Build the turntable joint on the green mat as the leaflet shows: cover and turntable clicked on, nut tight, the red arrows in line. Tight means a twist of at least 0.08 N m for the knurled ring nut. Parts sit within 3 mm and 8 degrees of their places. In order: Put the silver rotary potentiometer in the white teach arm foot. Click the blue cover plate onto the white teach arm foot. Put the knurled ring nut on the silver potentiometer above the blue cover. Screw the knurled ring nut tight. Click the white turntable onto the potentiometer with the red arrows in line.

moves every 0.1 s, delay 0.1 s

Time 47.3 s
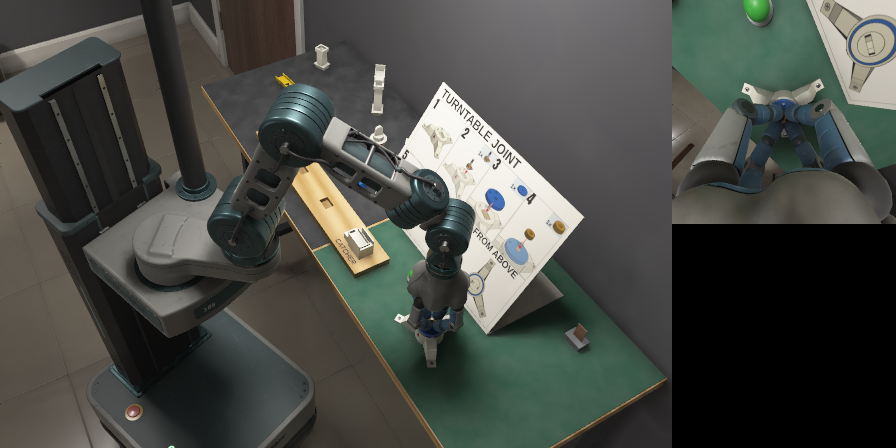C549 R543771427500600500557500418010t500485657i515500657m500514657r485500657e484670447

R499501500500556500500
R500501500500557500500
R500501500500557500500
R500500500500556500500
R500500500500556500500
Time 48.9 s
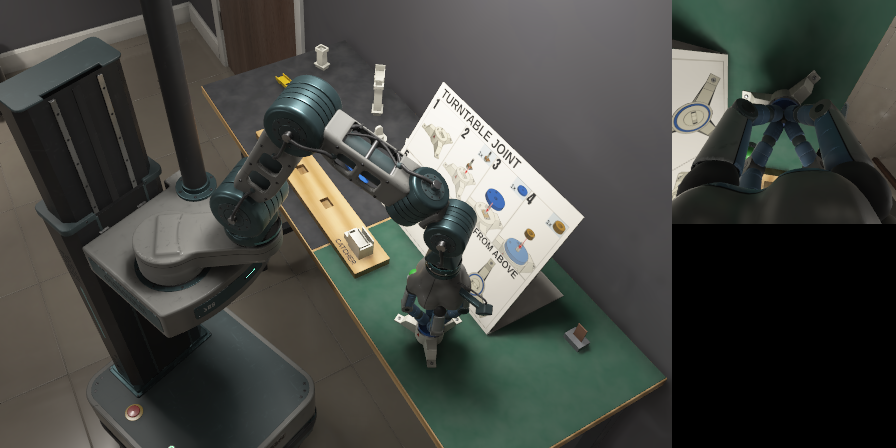C549 R543771427500600500400500503010t500485657i514500657m500514657r486500657e486671454

R500499500500489500500t500496500i504500500m500504500r496500500
R500499499500479500500t500495500i505500500m500505500r495500500
R500499499500463500500i504500500
R500500500500451500500i503500500m500503500r497500500
R500500500500446500500t500498500i502500500m500502500
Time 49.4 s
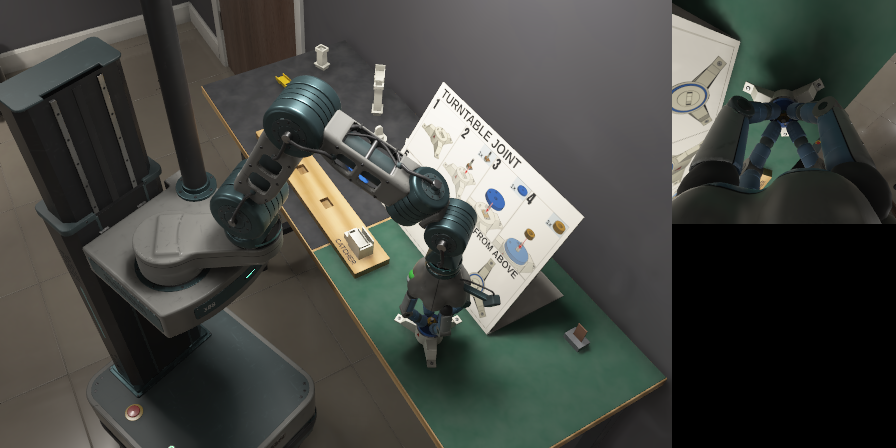C549 R543770427500600500402500480019t500481657i519500657m500518657r481500657e485671453

R500500500500445500500m500502500r498500500
R500500500500445500500i501500500
R500500500500445500500
R500500499500445500500
R499500499501445500500
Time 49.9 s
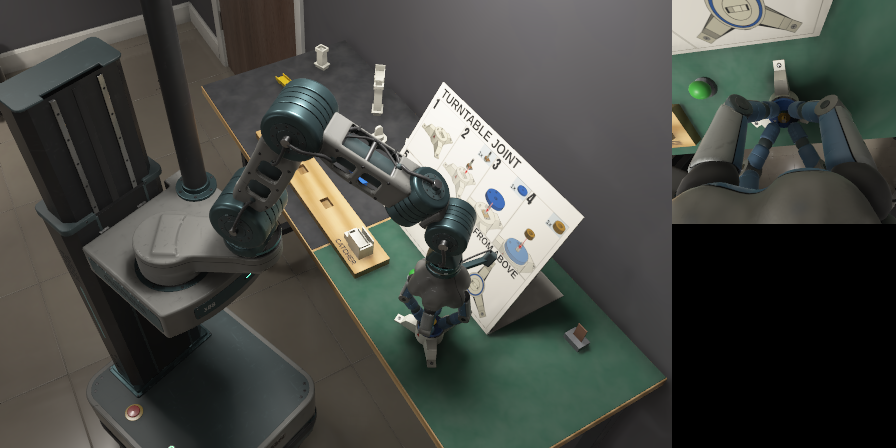C549 R543770427500600500471500404024t500478657i521500657m500521657r478500657e484670450

R499500500501445500500
R500500501500445500500
R500499501500445500500
R500499500500445500500
R500500499500445500500
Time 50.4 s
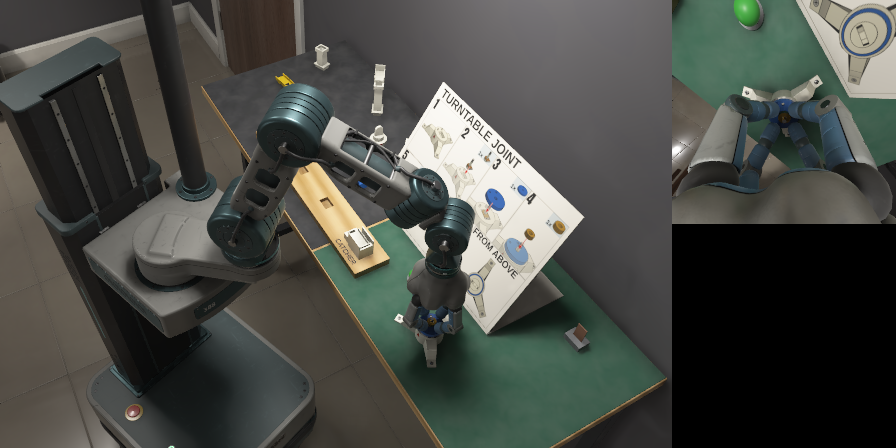C549 R543770427500600500565500424024t500478657i521500657m500522657r478500657e483670446

R500500500500445500500
R500500500500445500500
R500500500500445500500e500501496
R500500500500445500500
R500500501500445500500
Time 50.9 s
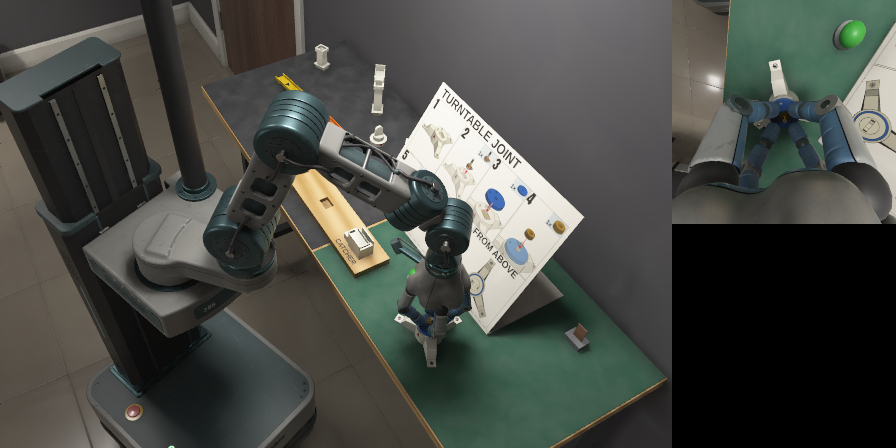C549 R543770427500600500599500514024t500478657i521500657m500522657r478500657e482670443

R500499499500445500500
R500500499500445500500
R501500500500445500500
R500500500500446500500
R500500500500446500500
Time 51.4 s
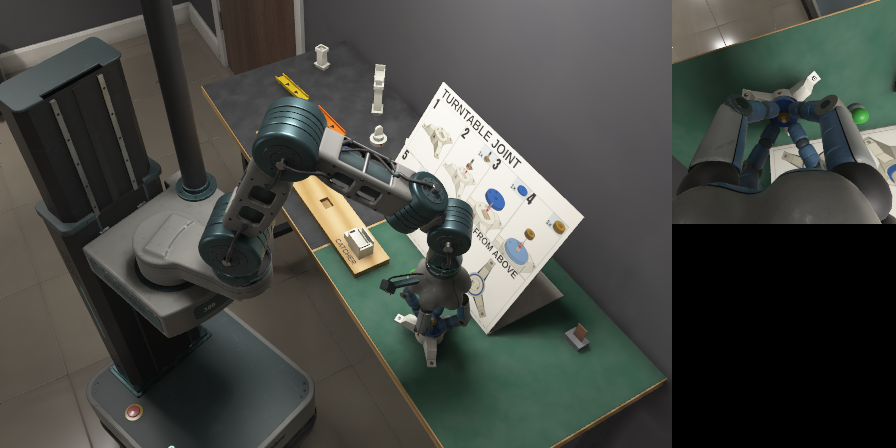C549 R544770427500600500542500591024t500478657i521500657m500522657r478500657e481670439

R500500500500445500500
R500500500500445500500
R499500500500445499500
R500500500500445499500
R500499500500452500500
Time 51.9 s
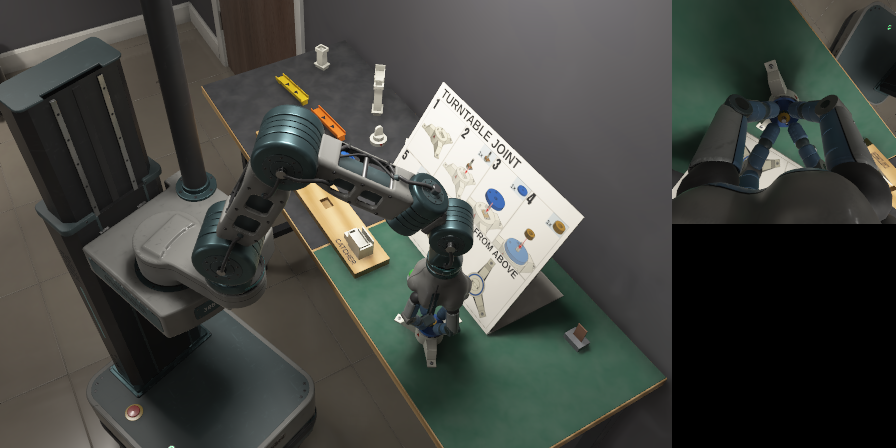C549 R543770427500600500455500589024t500478657i521500657m500522657r478500657e480671436

R501500500500471500500
R500500500
hold
hold
R500501500500502500500t500501500i498500500m500498500r502500500
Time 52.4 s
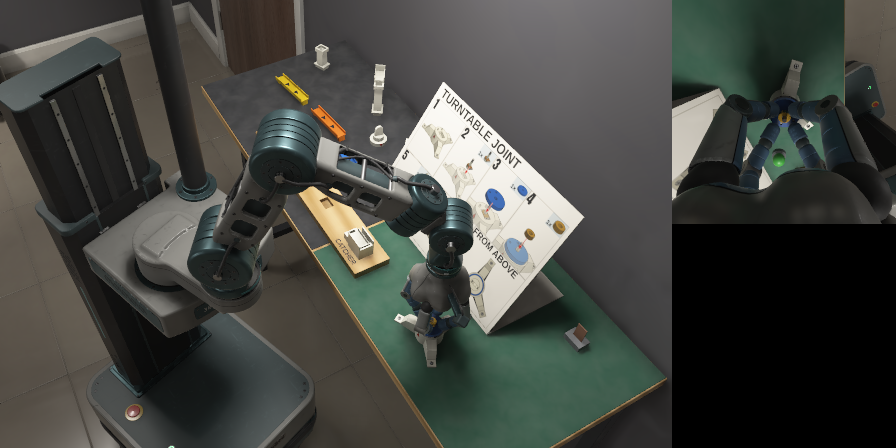C549 R544770427500600500415500552024t500478657i521500657m500522657r478500657e480671434

R499502500500504500500t500504500i495500500m500495500r504500500
R499503500500509500500
R500502500500518500500t500504500i495500500m500495500r504500500
R500501500500534500500t500504500i495500500m500495500r504500500
R500500500500547500500t500504500i495500500m500495500r504500500
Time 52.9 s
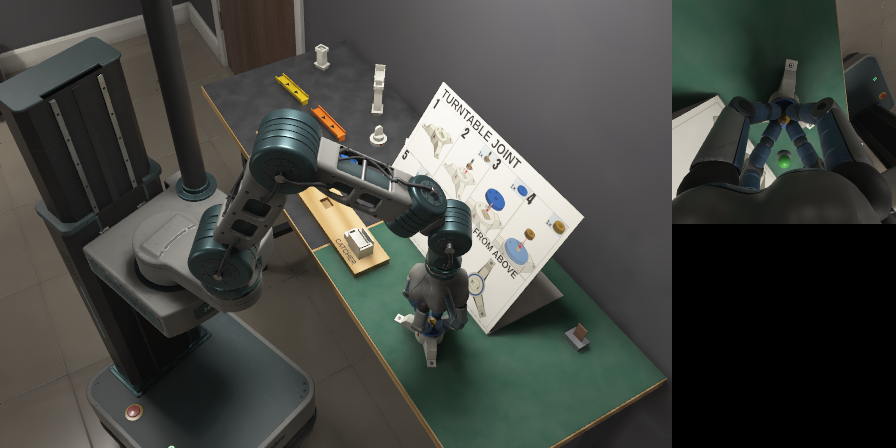C549 R543771427500600500420500560016t500482657i517500657m500517657r482500657e480671434

R500500500500554500500t500499500i499500499m500498499r501500500
R501501500500556500500t500502498i494500496m500494496r505500497
R501501500500556500500t500503498m500493496r506500497
R500500500500556500500
R500500500500556500500
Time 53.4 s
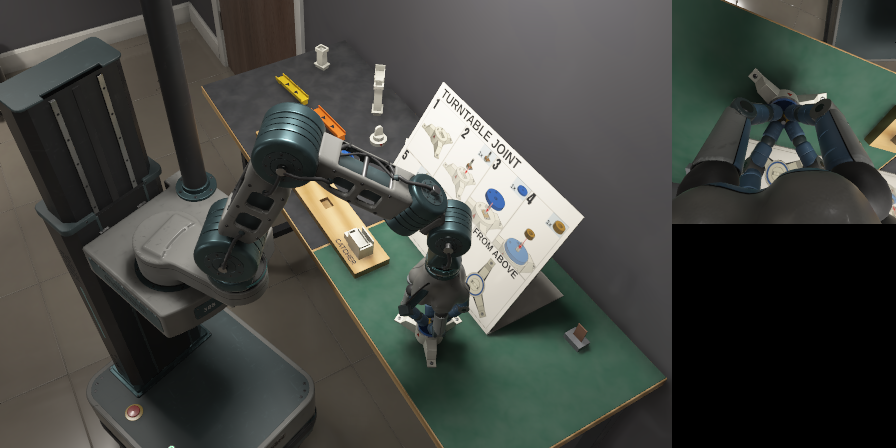C549 R543771427500600500496500600012t500484657i515500657m500515657r484500657e481671437

R500500500500556501500e504499510
R500500499500556501500
R500500499500556500500
R500500499500555500500
R500500500500555500500
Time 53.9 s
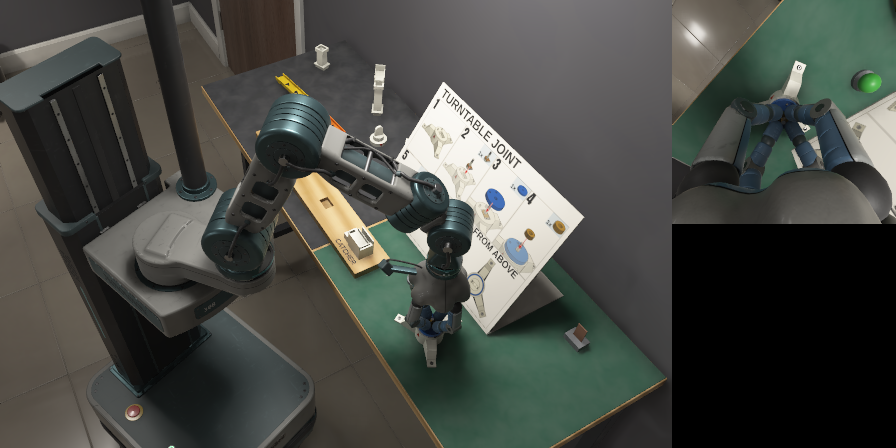C549 R543771427500600500588500547011t500484657i515500657m500515657r484500657e482670442

R500500500500556500500
R499499500500556500500
R499499500500556500500
R500500500500556500500
R500500500500556500500i495500498
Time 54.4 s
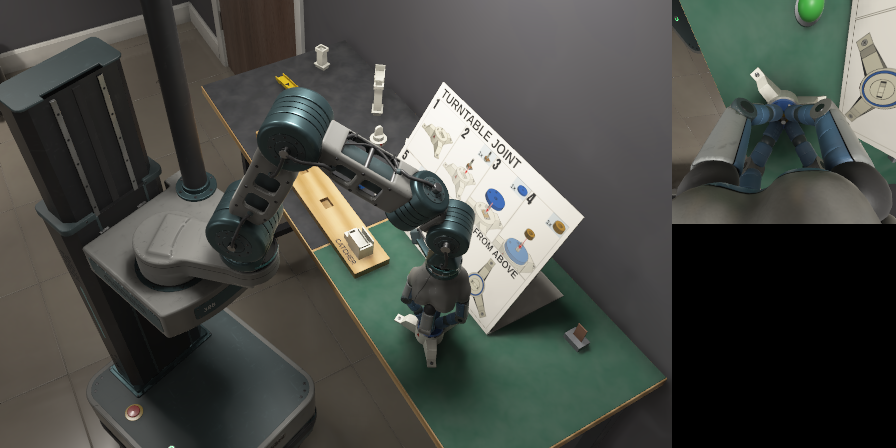C549 R543771427500600500592500460011t500484657i515500657m500515657r484500657e483670445

R500500500500556500500
R499500500500555500500
R499500500500555500500
R499500500500556500500
R500500500500556500500
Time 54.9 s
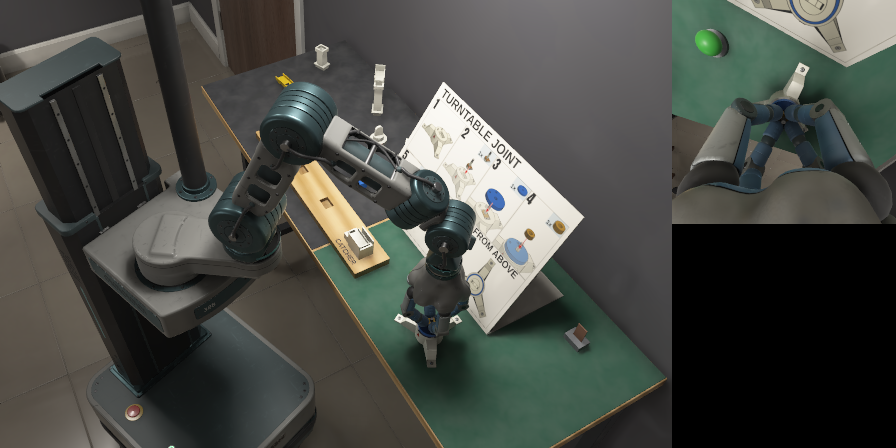C549 R543771427500600500504500400011t500484657i515500657m500514657r485500657e484670449

R500500500500556500500
R500500500500556500500m500495498
R500500500500556500500
R500500500500555500500
R500500500500555500500
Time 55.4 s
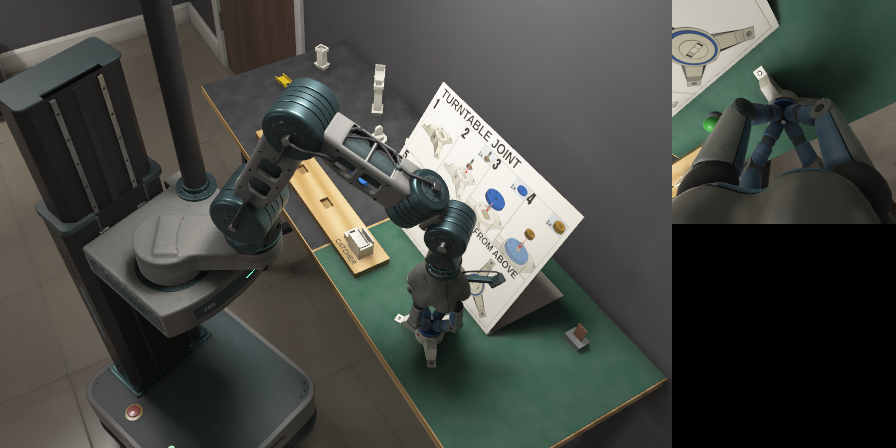C549 R543771427500600500423500436011t500484657i515500657m500514657r485500657e485671452

R500500500499552500500r505500497
R500500501499534500500
R500500501500513500500
R500501500r503500498
Rr502500499
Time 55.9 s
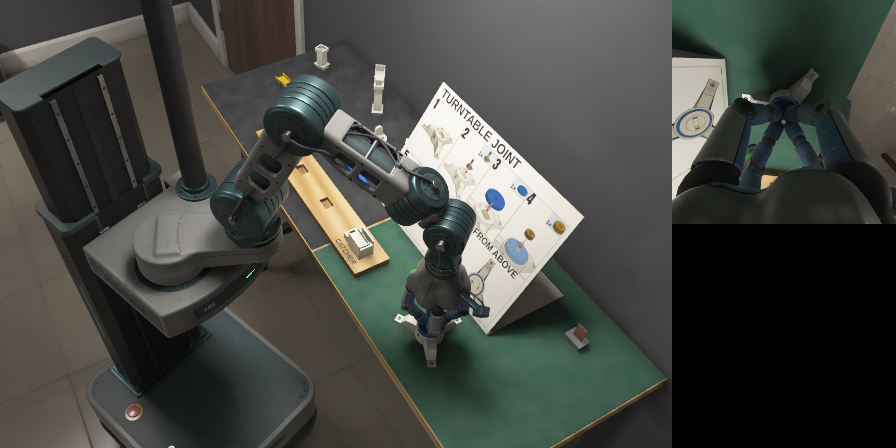C549 R543771427500600500401500511010t500485657i514500657m500514657r486500656e486671454

Rm501495497
R500500500t500501500i497500499m500497499r501500500
R500500500500498500500t500499500i501500500m500500501r501500500
R500499500500494500500t500498500i502500500m500503500r498500500
R500499500500487500500t500496500i504500500m500504500r496500500
R500499500500474500500r496500500
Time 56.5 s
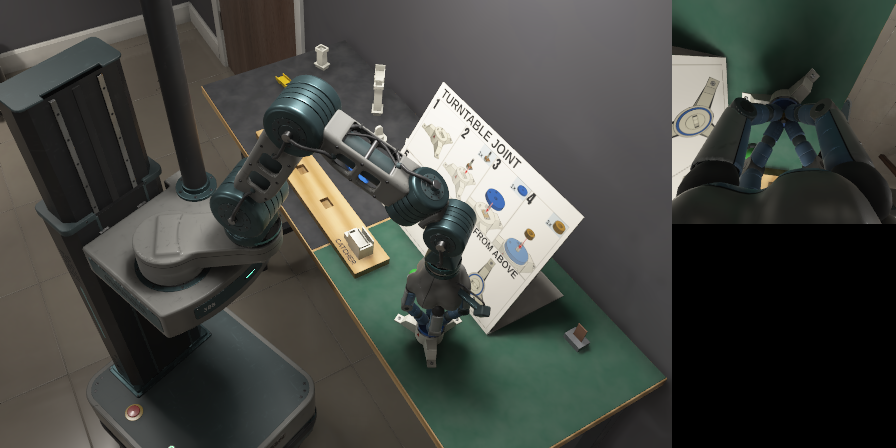C549 R543771427500600500400500507012t500484657i516500657m500515658r486500656e485671454

R500499500500458500500t500497500i504500500m500505500
R500499499500448500500i503500500r497500501
R500500499500445500500t500498501i503500500r497500501
R500500500500444500500r497500501
R500500500500444500500m500501500
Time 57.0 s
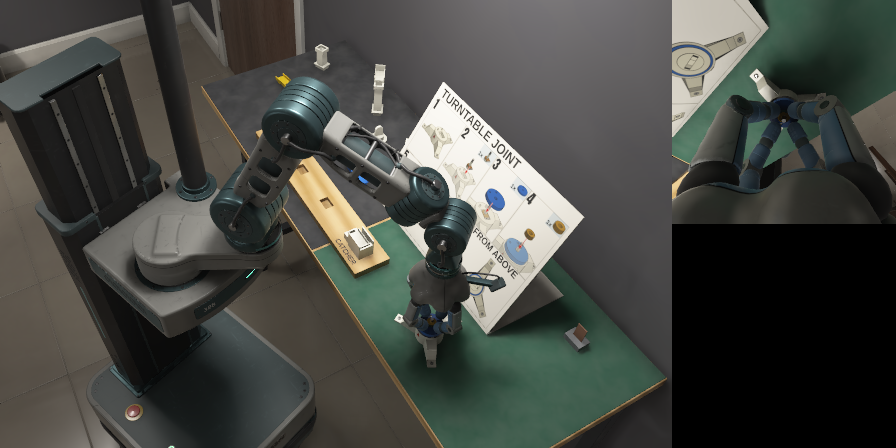C549 R543770427500600500422500438022t500479657i521500657m500521657r481500656e485671452

R500500499500444500500
R500500499500444500500
R499500500500444500500e499500496
R499500500500444500500
R500500501500443500500
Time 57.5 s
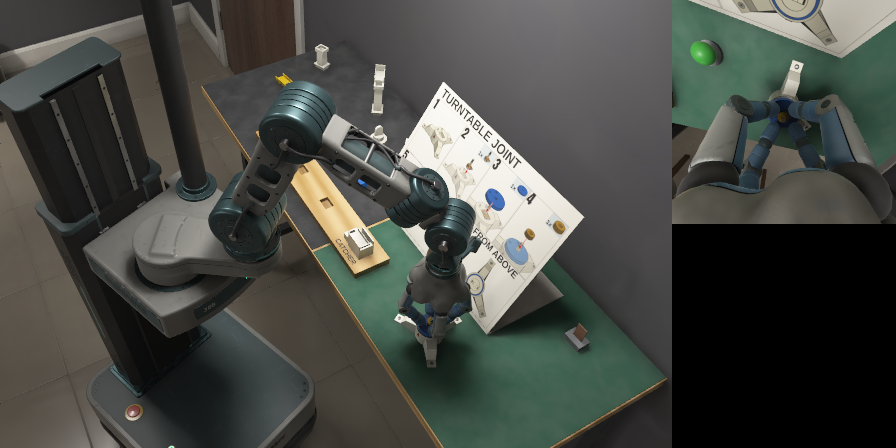C549 R543770427500600500512500401024t500478658i522500657m500522657r479500657e484670449

R500499499500444501500
R500499499500444501500
R501500500500444500500
R500500501501444500500
R500500501500444500500
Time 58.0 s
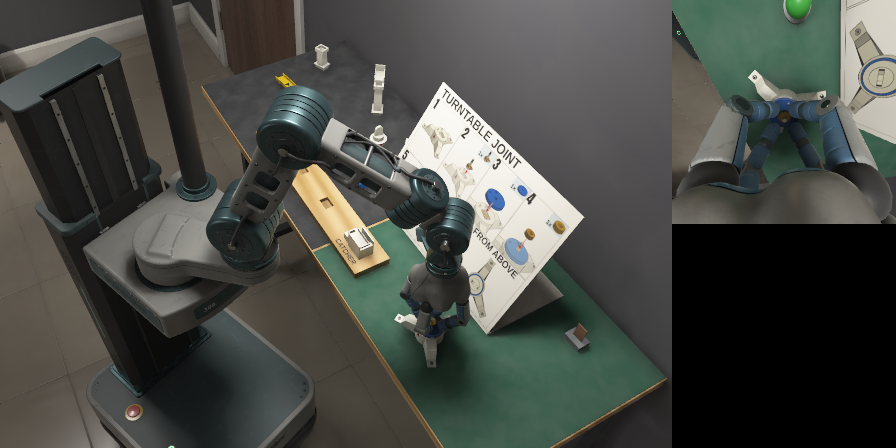C549 R543770427500600500591500459024t500478658i522500657m500522657r479500657e483670445

R500500500500444500500
R500500500500444500500
R500500500500444500500
R500500500500444500500
R500500500500444500500
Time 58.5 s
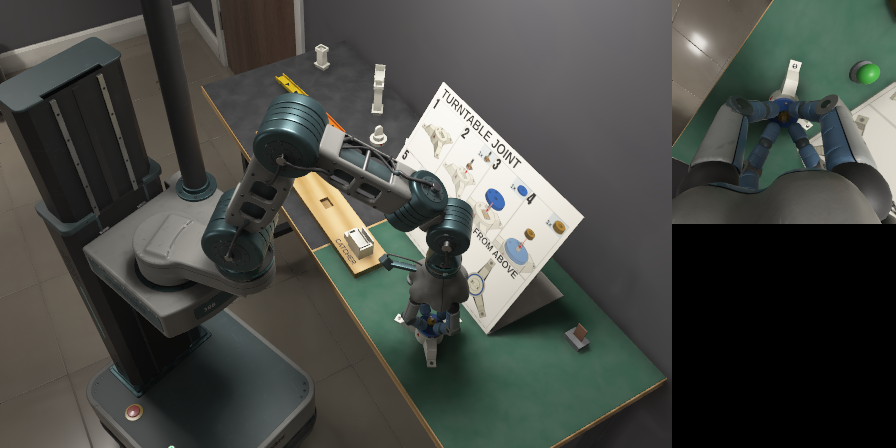C549 R543770427500600500588500547024t500478658i522500657m500522657r479500657e482670441

R500500499500444500500
R500500499500444500500
R499500500500444500500
R499499500500443500500
R500499500500443500500
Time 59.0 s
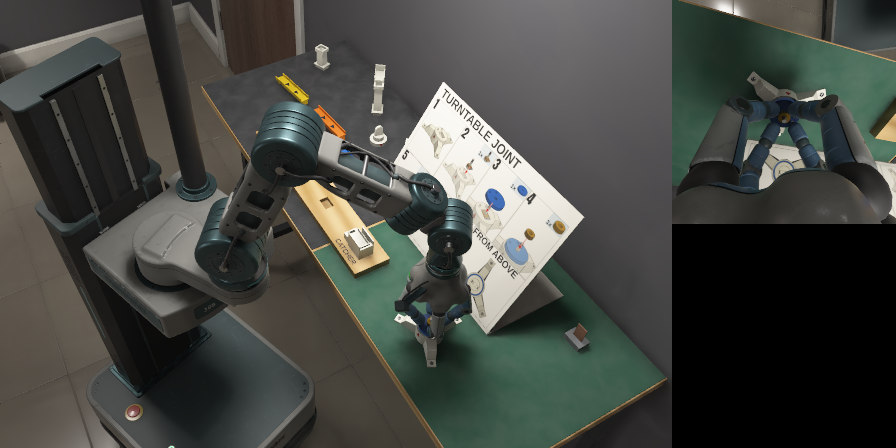C549 R543770427500600500495500600024t500478658i522500657m500522657r479500657e481671437

R500500500500444500500
R500501500500444500500
R500500500500456500500
R500500500500478500500
hold
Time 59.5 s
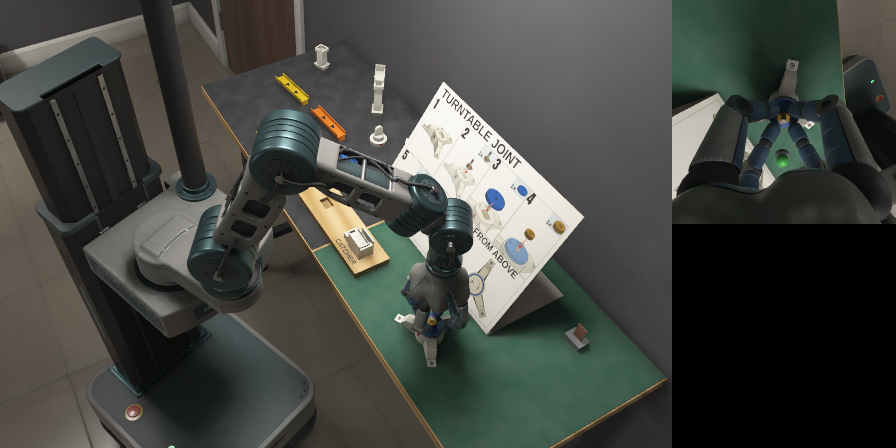C549 R543770427500600500418500558024t500478658i522500657m500522657r479500657e480672434

hold
hold
R500501499500501500500t500505500i496500500m500495500r504500501
R500501500500503500500
R500502500500510500500t500506500i496500500m500495500r505500500
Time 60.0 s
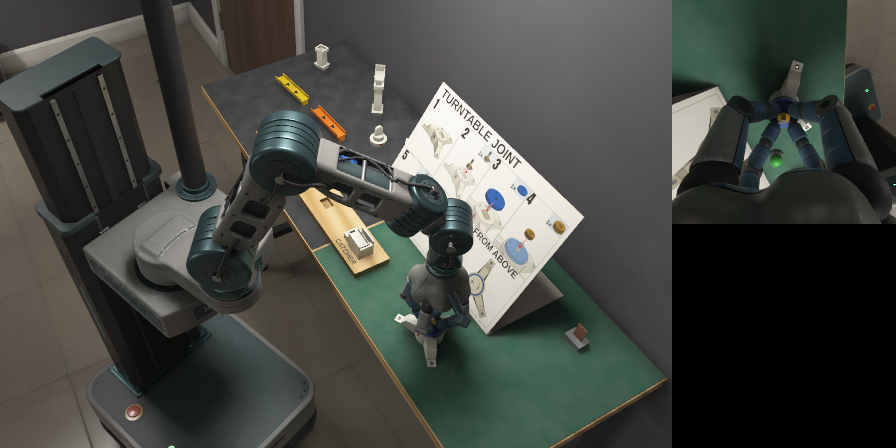C549 R543771427500600500413500549019t500481658i520500657m500520658r481500658e480672434

R500502500500518499500t500506500i495500500m500495500r506500500
R500501500500534500500t500506500m500495500r506500500
R500500500500548500500t500500499i495500500m500500499r500500499
R500501500500555500500t500503498i498500499m500497498r504500498e503498509
R500501499500556500500t500507497i494500497m500492496r508500496
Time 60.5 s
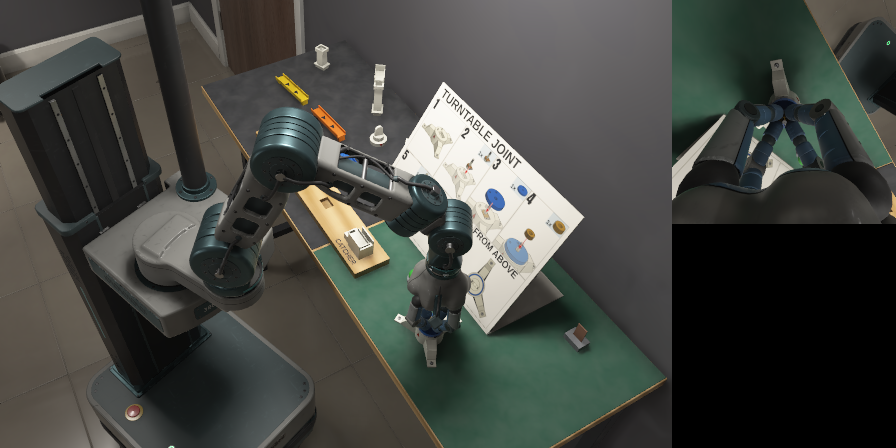C549 R543771427500600500453500588012t500485658i515500658m500517658r484500658e480671435

R500500500500556500500t500506498i495500497
R500500500500556500500
R500501501500556500500i495500497
R500501501500556501500
R500501500500556501500
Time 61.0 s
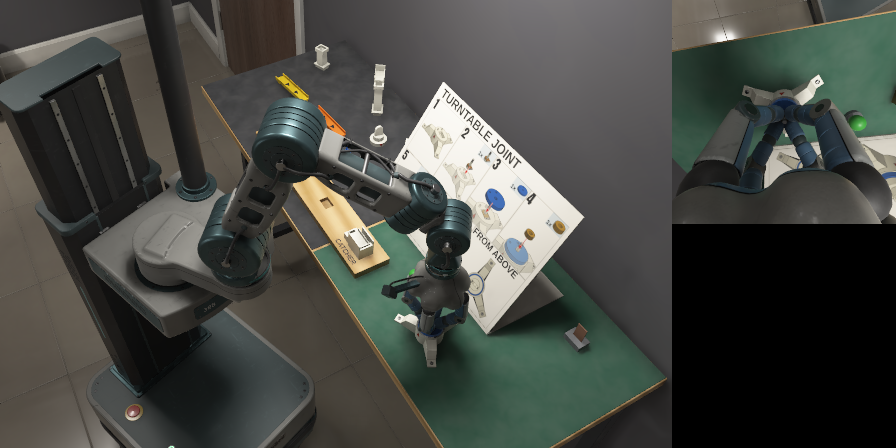C549 R543771427500600500551500586009t500487658i514500657m500515657r486500657e481670439

R500501500500556500500
R500501500500556500500
R500501500500556500500
R501501500500557500500
R501501500500557500500
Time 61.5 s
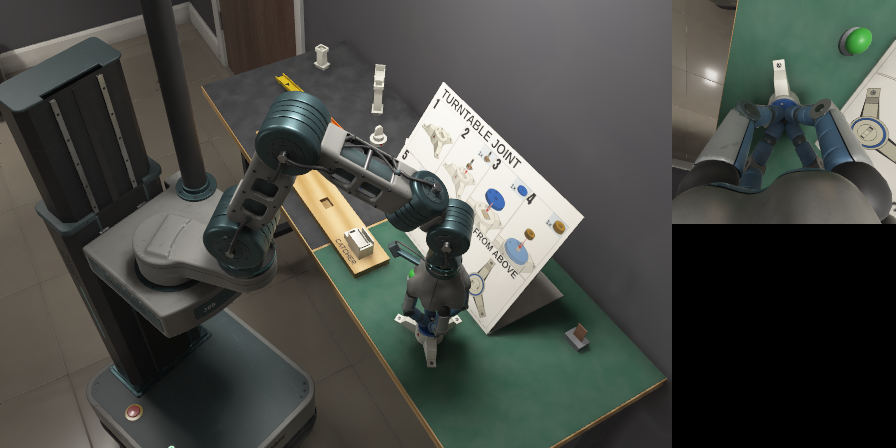C549 R543771427500600500600500502009t500487658i513500656m500515657r487500657e483670443

R500501500500556500500
R500501500500556500500i497500499
R500502500500556500500
R500502500500556500500
R500501499500556500500
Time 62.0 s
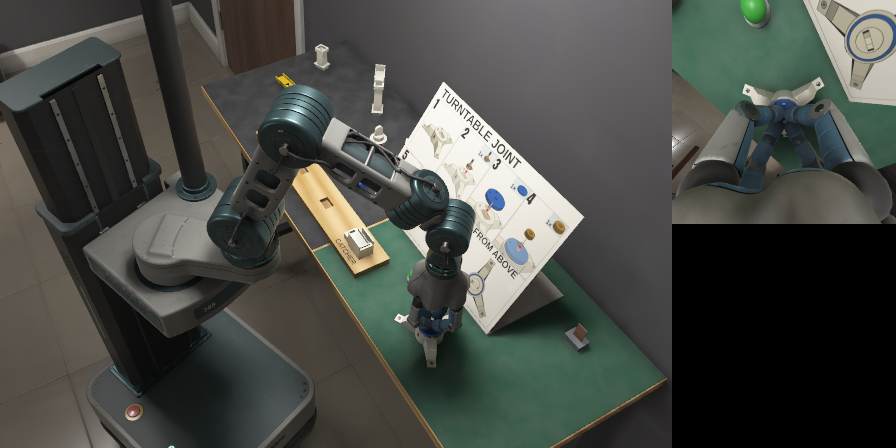C549 R543771427500600500554500416008t500487658i513500656m500514657r487500657e484670446

R500502499500556500500
R500502499500557500500
R500502499500557500500
R500502499500556500500
R500502499500556500500
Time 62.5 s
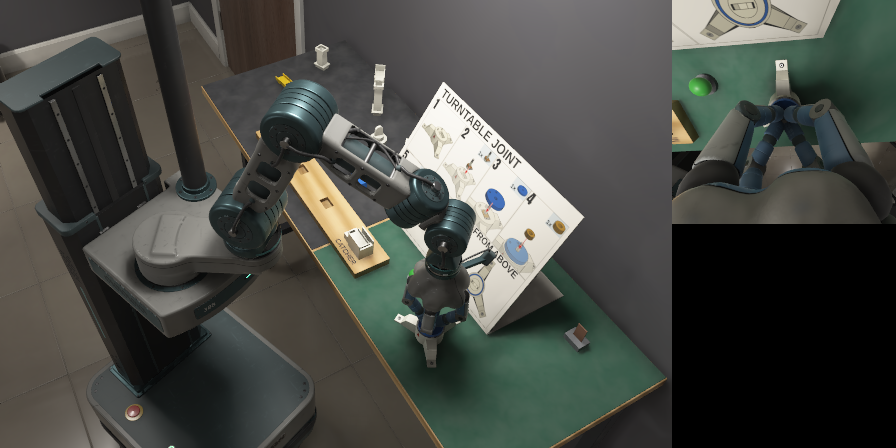C549 R543771427500600501465501406007t500487658i513500656m500513657r488500657e485670450

R500502499500556500500t500505497m500496498
R500501499500556501500
R500501499500557501500
R500502499499553500500
R500502499499534500500
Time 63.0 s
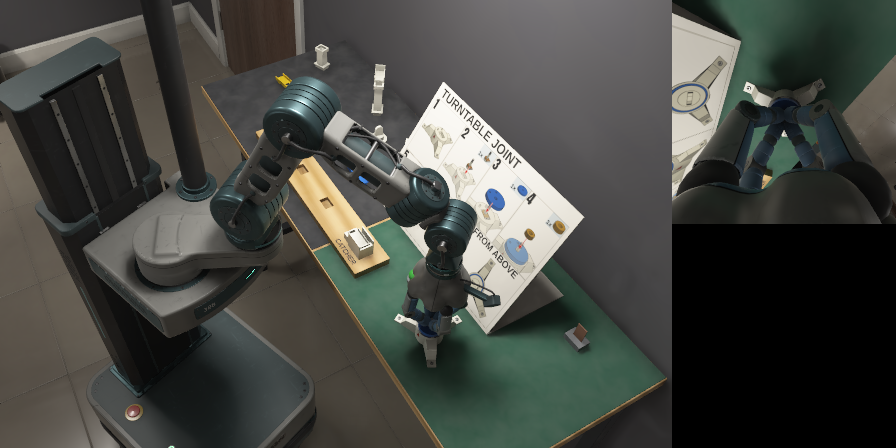C549 R543770427500600501402500480004t500489656i512500656m500512656r489500656e485671453

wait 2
R499502499
hold
Rt500501499i499500499m500498499r502500499
R500501499500498500500t500501500i500500501m500501500r499500500
R499500499500494500500t500498500i502500500m500502500r498500500
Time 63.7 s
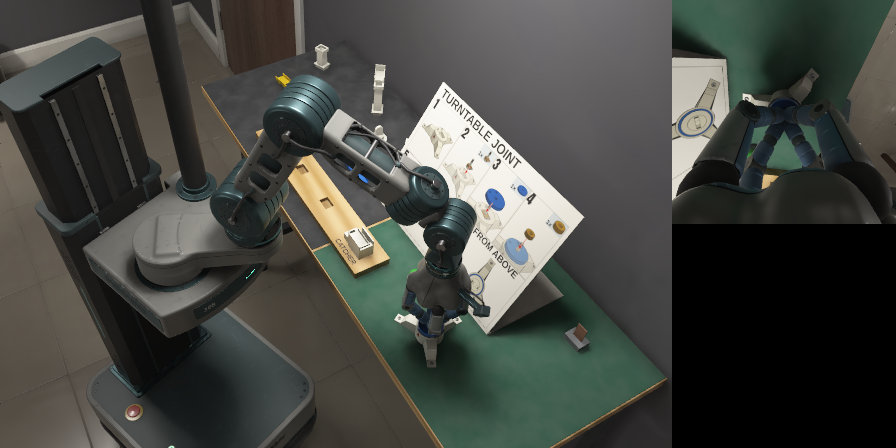C549 R543770427500600500401500510004t500489656i512500656m500512656r489500656e485671454

R499499499500487500500t500496500i504500500m500504500r496500500
R500499499500474500500t500491500i507500500m500506500r492500500
R500500499500458500500t500491501i506500501m500506501r491500501
R500500499500447500500t500494501i505500501m500505501r494500501
R500500500500444500500i503500501
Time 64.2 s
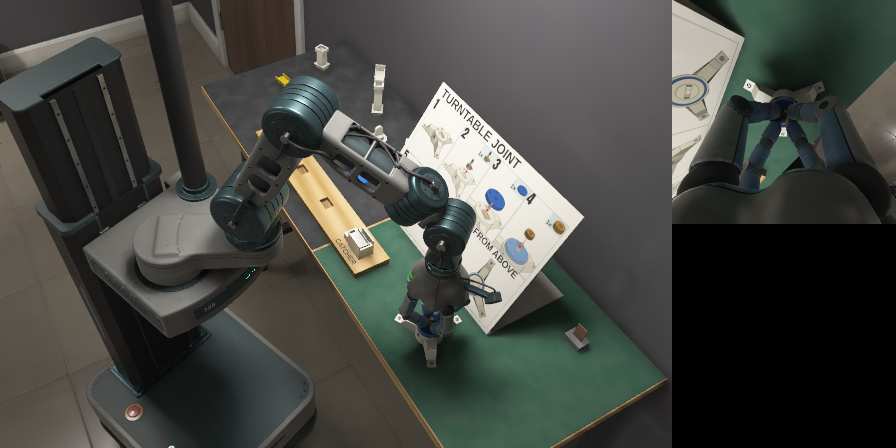C549 R543770427500600500407500464020t500480657i519500656m500519657r480500657e485671453

R500500500500444500500
R500500500500444500500
R500499500500444500500e500499497
R500500500500444500500m500501500
R500500500500444500500
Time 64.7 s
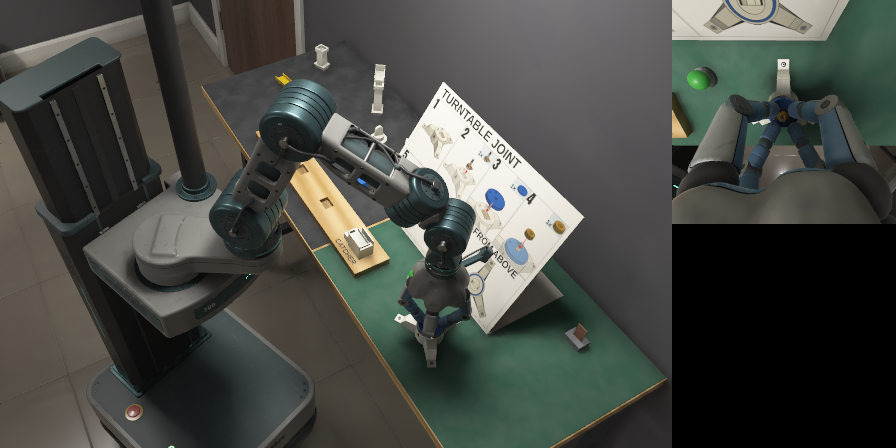C549 R543770427500600500482500402023t500479657i521500657m500521657r479500657e484670450

R500500499500444501500
R500500500500444501500
R501500501500443500500
R500500500500443500500
R499499500500444500500
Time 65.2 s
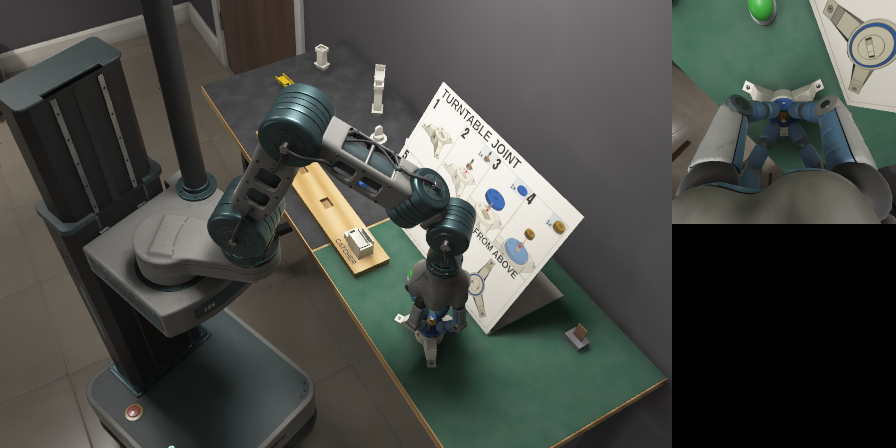C549 R544770427500600500575500434024t500479657i521500657m500522657r479500657e484670447

R500500500500444500500
R501500500501444500500
R500500500500444500500
R500500500500444500500
R499500500500444500500
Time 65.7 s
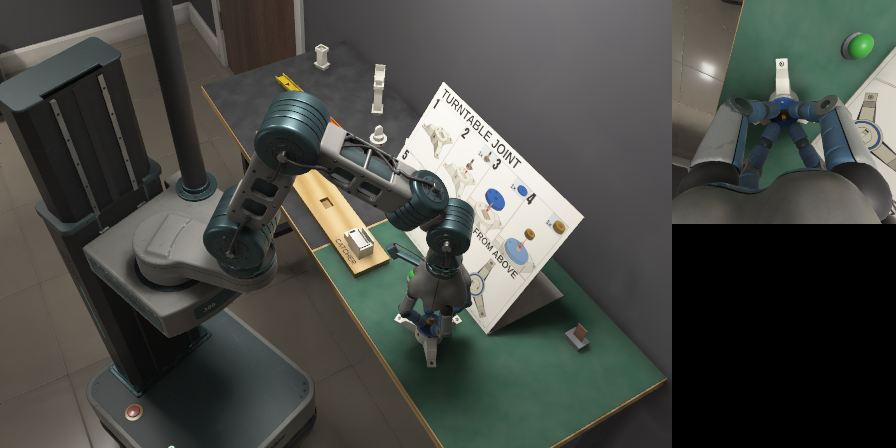C549 R543770427500600500596500529024t500479657i521500657m500522657r479500657e482670443

R500500499500444500500
R500500499500444500500
R500500500500444500500
R500500500500444500500
R500500500500444500500
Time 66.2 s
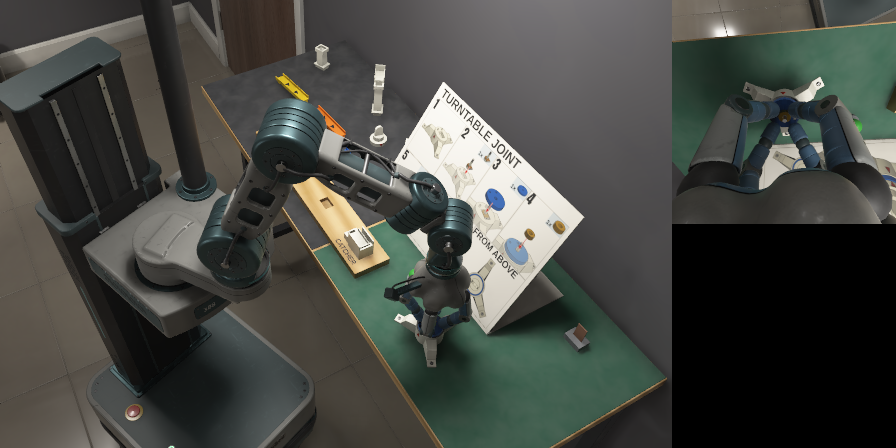C549 R543770427500600500525500597024t500479657i521500657m500522657r479500657e481670438

R500500500500444500500
R499500500500444500500
R499500500500444500500
R500500500500444500500
R500500500500456499500
